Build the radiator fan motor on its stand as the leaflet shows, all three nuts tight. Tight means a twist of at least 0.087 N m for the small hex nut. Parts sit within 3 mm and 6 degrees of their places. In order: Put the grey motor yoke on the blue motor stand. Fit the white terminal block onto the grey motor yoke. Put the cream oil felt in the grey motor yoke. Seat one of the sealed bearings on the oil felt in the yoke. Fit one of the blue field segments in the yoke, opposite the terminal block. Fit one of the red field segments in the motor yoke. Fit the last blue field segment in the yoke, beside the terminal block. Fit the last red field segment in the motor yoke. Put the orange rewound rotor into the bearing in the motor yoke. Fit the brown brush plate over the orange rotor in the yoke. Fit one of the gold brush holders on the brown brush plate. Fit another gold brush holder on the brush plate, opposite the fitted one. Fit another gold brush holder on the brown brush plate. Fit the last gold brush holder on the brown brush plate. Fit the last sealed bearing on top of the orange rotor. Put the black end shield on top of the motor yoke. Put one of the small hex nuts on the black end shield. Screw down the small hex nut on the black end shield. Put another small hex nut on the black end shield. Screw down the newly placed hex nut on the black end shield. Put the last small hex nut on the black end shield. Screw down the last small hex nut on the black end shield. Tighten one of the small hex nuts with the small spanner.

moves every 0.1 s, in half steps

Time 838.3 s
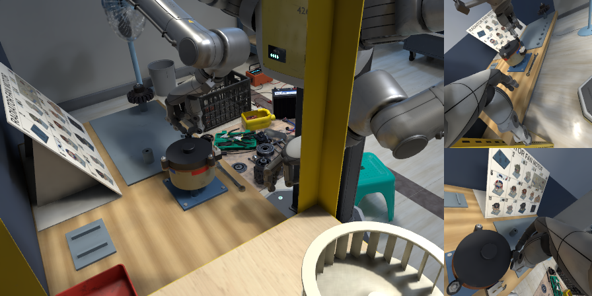C534 R474611433501600501410500544000t518541622i519560623m507548568r489547560e447524478 L536622391501600500598500478104t509510633i526388634m507388635r489457571e633531374

R500500502500530500500t500506497e512498489
R500500502500530500500t500506498e518486489
R500500502500530500500t500506498e512496491
R500500502498528500500t500506498e502508493
R500500502498528500500t500506497e499512494
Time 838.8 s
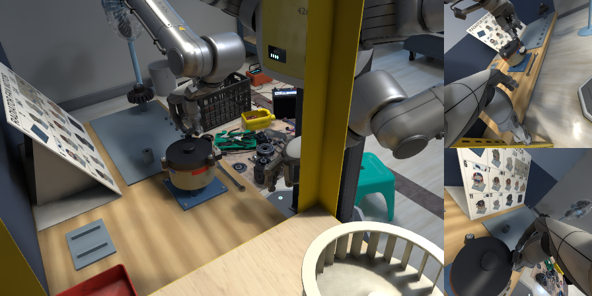C534 R475611433500600500426500567000t518541622i519560623m507548568r489547560e450523476 L536622391500600500598500478104t509510633i526388634m507388635r489457571e633531374

R500500502500524498500t500506497e499512494
R500500502500514498500t500506497
R499500502500504500500t500506497
Rt500506497
Rt500507497
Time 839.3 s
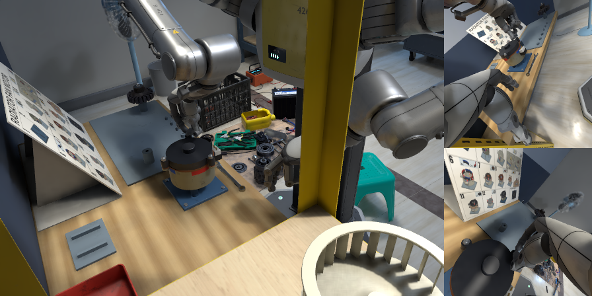C534 R475611433501600500432500573000t518541622i519560623m507548568r489547560e450524475 L536622391500600500598500478104t509510633i526388634m507388635r489457571e633531374

Rt500507497
Rt500505498i500497499
Rt500501500i500499500
Rt500499500i500501500
R500500502
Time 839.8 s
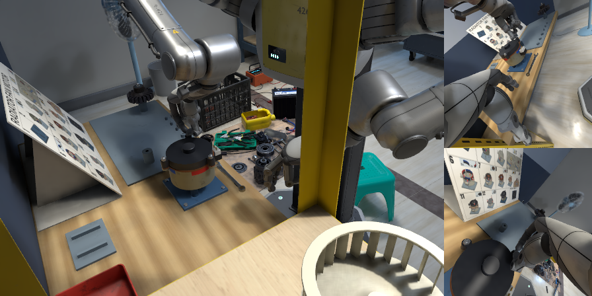C534 R474611433501600500432500573000t518540622i519561623m507548568r489547560e450524475 L536622391501600500598500478104t509510633i526388634m507388635r489457571e633531374

Rt500499500i500502500
Rt500498500i500502500
Rt499496500i499504500
Rt499495500i499505500m500499504r500498504
Rm500499506r500499505
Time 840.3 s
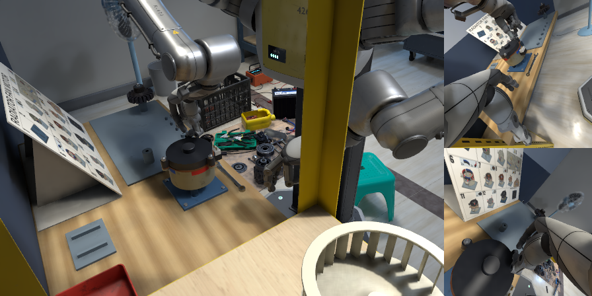C534 R475611433501600500432500573005t517536622i518566623m507548570r489546562e450524475 L536622391501600500598500478104t509510633i526388634m507388635r489457571e633531374

Rm500500508r500499506
R499498502500498500500m500500507r500499506
R499498502500488500500m500500506r500499505
R501500504500478500500m500499504r500498504
R501500504498472500500m500500502r500499503
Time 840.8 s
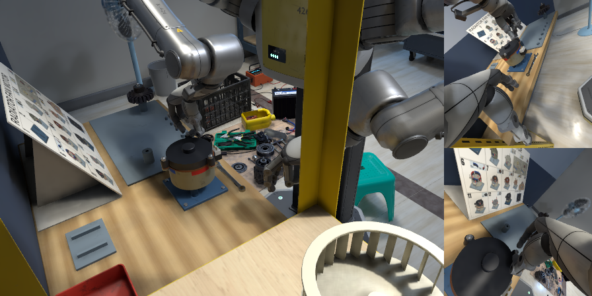C534 R474612433501600500424500565006t517535622i518567623m507547579r489544570e450524476 L536622391501600500598500478104t509510633i526388634m507388635r489457571e633531374

R499498504498470500500m500500501
R499496504500470500500
R499498502500470500500
R499498502500470500500
R501498504500468500500
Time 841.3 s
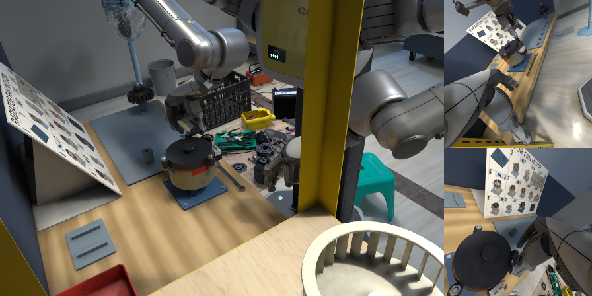C534 R474611433501600501408500540006t517535622i518567623m507547580r489543571e449521478 L536622391501600500598500478104t509510633i526388634m507388635r489457571e633531374

R501498504500468500500
R500500502500468500500
R499498502500468500500
R499498504498466500500
R501498504498466500500
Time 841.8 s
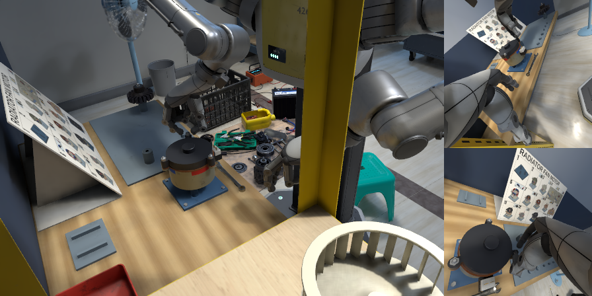C534 R474612433501600501400500509006t517535622i518567623m507547580r489543571e448518481 L536622391501600500598500478104t509510633i526388634m507388635r489457571e633531374

R500498502500466500500
R499498502500466500500
R499498502500464500500e490488519
R500498502498464500500
R501498504498466500500
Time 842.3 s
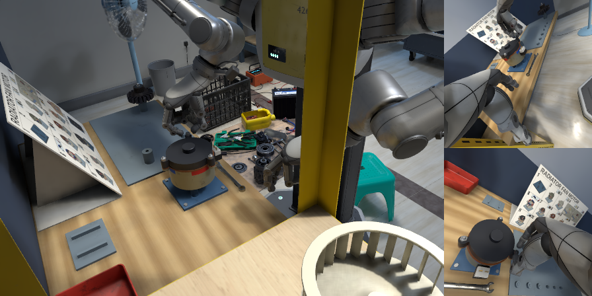C534 R474611433500600501403500476006t517535622i518567623m507547580r489543571e445515486 L536622391500600500598500478104t509510633i526388634m507388635r489457571e633531374

R501498504500466498500
R500498502500466498500
R499498502500466500500
R499498504500466500500
R499498504498466500500
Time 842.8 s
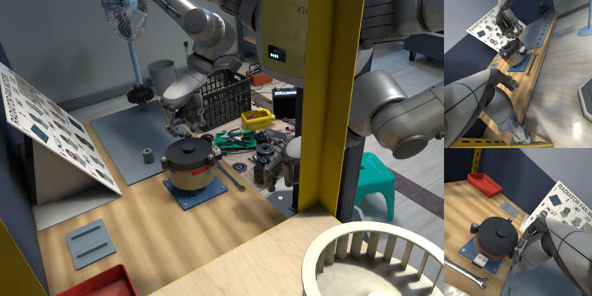C534 R474611432500600501416501446006t517535622i518567623m507547580r489543571e441514493 L536622391500600500598500478104t509510633i526388634m507388635r489457571e633531374

R500498502498466500500
R499498502500466498500
R499498502500468498500
R499498504500468500500
R499498502500468500500e487500530
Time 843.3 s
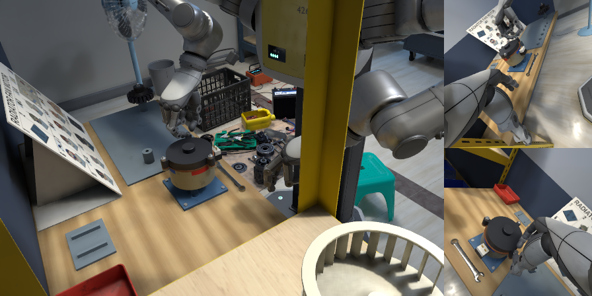C534 R474611432499600502438501422006t517535622i518567623m507547580r489543571e436515501 L535622391501600500598500478104t509510633i526388634m507388635r489457571e633531374

R500500502500470498500e487502530
R500498502498470499500e484504529
R499498502498470499500
R499500504500472500500
R499500504500474500500
